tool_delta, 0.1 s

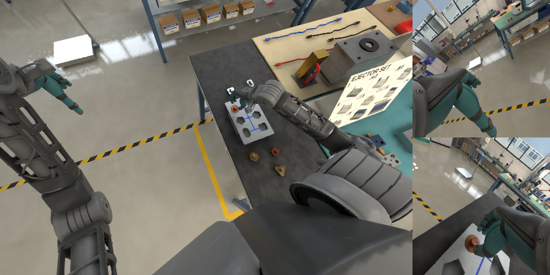R 154 606 376, 0 100 0, -54 0 84, 33, tips 15 23 124, 24 71 125, 6 71 125, -10 40 66. L -408 357 247, 0 100 0, 59 0 -81, 96, tips 15 12 123, 21 -106 124, 4 -106 125, -13 -107 122. Base. Camera 685, 0 95 31, 100 0 0

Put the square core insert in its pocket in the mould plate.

R499500500500500499501t500499500i500500500m500500500r500500500 L500500500 B500500500
